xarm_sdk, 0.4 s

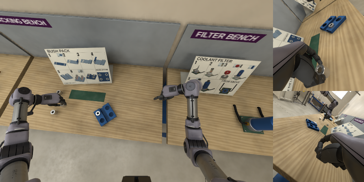R 439 -188 122, 0 18 -98, 0 98 18, 0, tips 33 78 94, 26 110 121, 5 40 64, -11 37 58, -27 36 54. L 405 553 76, -1 1 -100, -34 94 1, 15, tips 14 -23 124, 22 -64 125, 5 -43 70, -11 -40 62, -27 -38 56. Base. Head 0 69. Camera 216 1 831, 36 0 -93, 0 -100 0
right.set_servo_cartesian([439.1, -188.4, 121.5, 169.8, -0.1, -179.9])
right.set_gripper_position(0)
right.move_thumb(32.6, 77.7, 94.3)
right.move_index(26.4, 110.0, 121.1)
right.move_middle(5.0, 40.0, 63.8)
right.move_ring(-11.2, 37.2, 58.4)
right.move_little(-26.9, 36.3, 54.2)
left.set_servo_cartesian([405.4, 552.8, 76.1, 179.4, -0.2, -159.9])
left.set_gripper_position(135)
left.move_thumb(13.8, -23.5, 123.7)
left.move_index(22.0, -63.9, 124.9)
left.move_middle(5.0, -43.5, 70.0)
left.move_ring(-11.4, -40.0, 61.9)
left.move_little(-27.1, -37.7, 56.5)
base.move(0.0, 0.0, 0.0)
head.move(-0.1, 68.7)

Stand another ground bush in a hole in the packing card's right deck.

right.set_servo_cartesian([438.9, -189.7, 121.5, 169.9, -0.1, -179.9])
right.move_thumb(32.6, 77.8, 94.2)
right.move_index(26.3, 110.0, 121.1)
right.move_middle(5.0, 40.0, 63.7)
right.move_ring(-11.0, 37.2, 58.4)
right.move_little(-26.7, 35.8, 53.9)
left.set_servo_cartesian([401.2, 459.5, 82.3, 180.0, -0.3, -159.8])
left.set_gripper_position(5)
left.move_thumb(17.1, -44.5, 118.0)
left.move_index(20.0, -44.8, 118.0)
left.move_middle(5.0, -43.5, 65.9)
left.move_ring(-11.4, -41.0, 58.0)
left.move_little(-27.1, -37.8, 53.8)
base.move(-0.1, -0.1, 0.0)
head.move(-0.2, 68.7)
